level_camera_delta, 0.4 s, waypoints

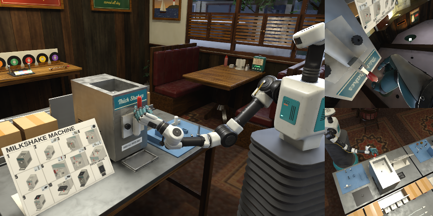R -92 435 1105, -35 -49 80, -89 -11 -45, 27, tips 15 18 124, 16 76 126, 6 44 74, -10 40 66, -21 39 59. Base. Camera 759, 1 36 93, 100 -3 0

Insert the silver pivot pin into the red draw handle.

R500400501500500500501t500500500i500500499m500500499r500500500l500500500 B500500500
